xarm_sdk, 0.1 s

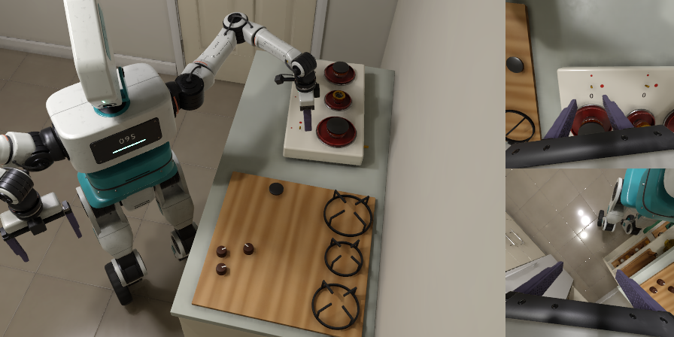R 330 -292 283, 0 0 -100, 0 100 0, 128. L 188 612 128, 6 12 -99, -87 50 1, 62. Base. Camera 1138 -163 1452, -52 30 -80, 50 87 0
right.set_servo_cartesian([330.2, -291.6, 282.8, -180.0, 0.0, 180.0])
right.set_gripper_position(850)
left.set_servo_cartesian([187.9, 611.6, 127.6, 179.4, 7.3, -119.9])
left.set_gripper_position(411)
base.move(0.0, 0.0, 0.0)

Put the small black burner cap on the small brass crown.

right.set_servo_cartesian([330.0, -291.5, 283.2, -180.0, 0.0, 180.0])
left.set_servo_cartesian([215.7, 569.4, 120.7, 179.8, 5.4, -128.9])
base.move(-0.2, 0.0, 0.0)
